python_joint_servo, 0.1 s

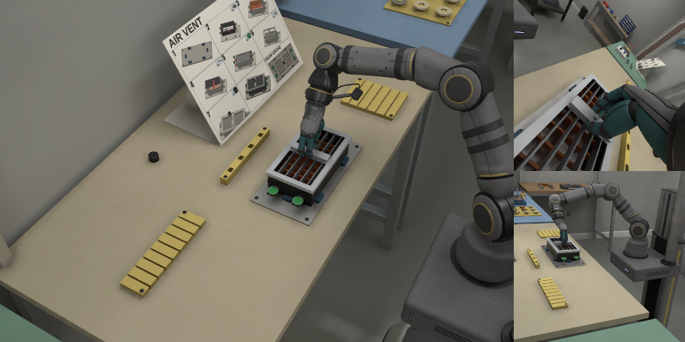R joints 41 39 37 75 17 80 -104, 504 -24 938, 0 4 -100, -1 100 4, 16, tips 13 25 104, 20 53 105, 5 53 105. Torso joints 473. Base. Camera 75 924 1922, 36 -60 -71, -86 -50 -2
arm.servo_j([0.709, 0.675, 0.638, 1.313, 0.294, 1.394, -1.815])
arm.gripper.move(0.016)
arm.move_thumb(0.013, 0.025, 0.104)
arm.move_index(0.020, 0.053, 0.105)
arm.move_middle(0.005, 0.053, 0.105)
torso.move(0.473)
base.move(0.000, 0.000, 0.000)

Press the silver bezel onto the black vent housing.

arm.gripper.move(0.001)
arm.move_thumb(0.014, 0.034, 0.102)
arm.move_index(0.019, 0.048, 0.104)
arm.move_middle(0.005, 0.047, 0.104)
